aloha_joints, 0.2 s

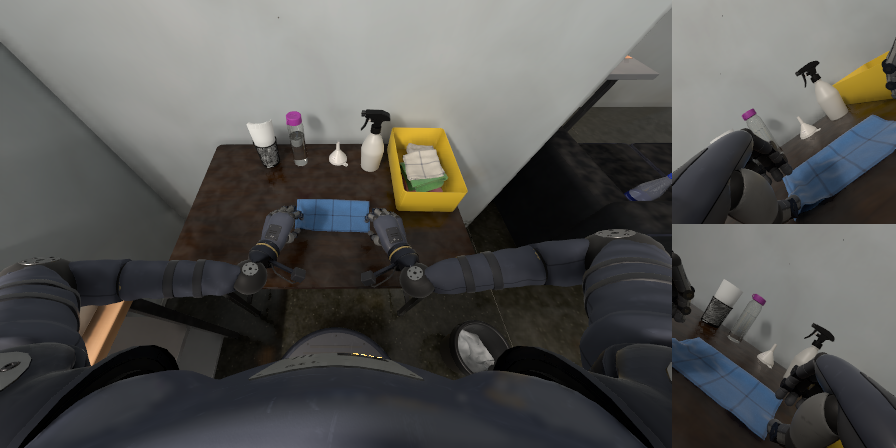R joints 57 47 -113 122 -40 -70 115, 467 -100 742, 58 23 -78, 77 15 61, 24, tips 15 27 124, 21 66 125, 4 66 125, -13 67 121, -28 69 109. L joints 46 51 -99 121 -42 -62 109, 475 112 743, 58 -23 -78, -77 15 -62, 24, tips 15 -27 124, 21 -66 125, 4 -66 125, -13 -67 121, -28 -69 110. Torso joints 602. Base. Head 0 57. Camera 120 0 1300, 54 0 -84, 0 -100 0
[0.797, 0.894, -1.724, 2.118, -0.731, -1.076, 1.905, 0.25, 0.015, -0.027, 0.124, 0.021, -0.066, 0.125, 0.004, -0.066, 0.125, -0.013, -0.067, 0.121, -0.028, -0.069, 0.110, 0.999, 0.817, -1.980, 2.128, -0.698, -1.220, 2.005, 0.24, 0.015, 0.027, 0.124, 0.021, 0.066, 0.125, 0.004, 0.066, 0.125, -0.013, 0.067, 0.121, -0.028, 0.069, 0.109, 0.602, 0.000, 0.000, 0.000, 0.002, 1.001]

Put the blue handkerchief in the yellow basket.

[0.798, 0.897, -1.723, 2.123, -0.728, -1.077, 1.903, 0.25, 0.015, -0.027, 0.124, 0.021, -0.066, 0.125, 0.004, -0.066, 0.125, -0.013, -0.067, 0.121, -0.028, -0.069, 0.110, 1.025, 0.817, -1.972, 2.143, -0.623, -1.208, 1.966, 0.25, 0.015, 0.027, 0.124, 0.021, 0.066, 0.125, 0.004, 0.066, 0.125, -0.012, 0.067, 0.121, -0.028, 0.069, 0.109, 0.602, 0.000, 0.000, 0.000, 0.001, 1.001]
